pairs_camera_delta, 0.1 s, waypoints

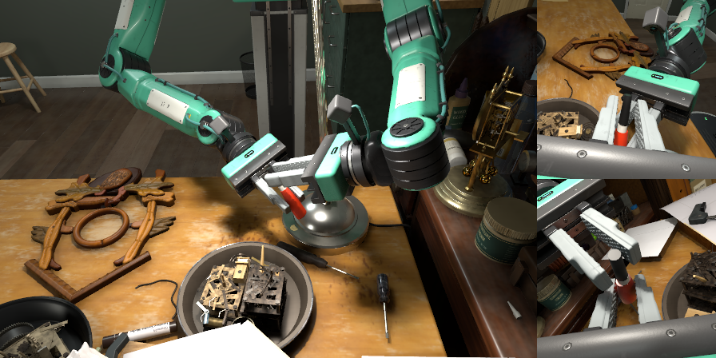R 36 34 616, 61 60 -51, -77 61 -20, 20. L 15 -7 593, -81 12 57, 41 -58 70, 20. Camera 1293, -4 -78 -62

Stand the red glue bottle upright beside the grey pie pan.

R: position x=+0 y=+0 z=+0 grip=-10 | L: position x=+0 y=+0 z=+0 rotation rx=+0.0 ry=+0.3 rz=-0.4 grip=-1
